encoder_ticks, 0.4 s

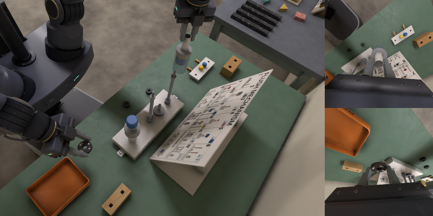R joints 10 13 9 126 -15 12 -22, 450 -178 104, 49 28 -83, -49 87 0, 43. L joints -5 32 2 55 -21 95 -43, 551 260 280, 0 0 -100, 74 67 0, 25. Torso joints 405. Base. Camera 714 -297 758, -17 49 -86, 86 50 11
2159,2200,2153,3485,1880,2181,1794,43,1996,2414,2069,2677,1809,3124,1556,25,405,0,0,2048

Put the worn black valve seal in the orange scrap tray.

2506,2193,2300,3412,2210,2339,1200,34,1996,2414,2069,2677,1809,3124,1556,16,405,0,0,2048
